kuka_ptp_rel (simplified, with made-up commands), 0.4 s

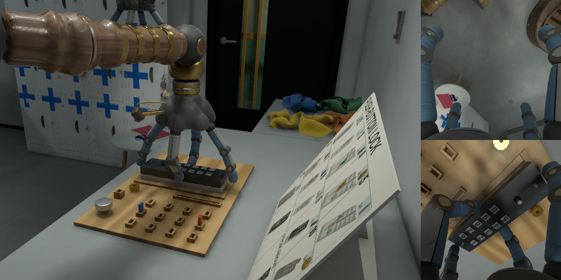R joints 20 78 -92 82 79 -86 -14, 739 -9 49, -1 1 -100, 25 97 1, 53, tips 0 -36 178, 116 0 177, 0 36 179, -116 0 177. L joints -20 97 80 118 -101 -95 -10, 489 543 284, 0 0 -100, 0 -100 0, 195, tips 0 110 179, 110 0 179, 0 -110 179, -110 0 179. Torso joints 305. Camera 839 -767 402, -5 94 -34, 100 7 3

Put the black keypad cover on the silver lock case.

R: PTP_REL {A1 -0.06, A2 -0.06, A3 -0.02, A4 -0.11, A5 -0.05, A6 0.05, A7 -0.04}
R: GRIP(58.8)
R: SET_thumb({thumb_x 0.0, thumb_y -13.8, thumb_z 4.4})
R: SET_index({index_x 5.1, index_y 0.0, index_z -2.5})
R: SET_middle({middle_x -0.1, middle_y 20.2, middle_z 7.9})
R: SET_ring({ring_x -5.0, ring_y 0.0, ring_z -2.5})
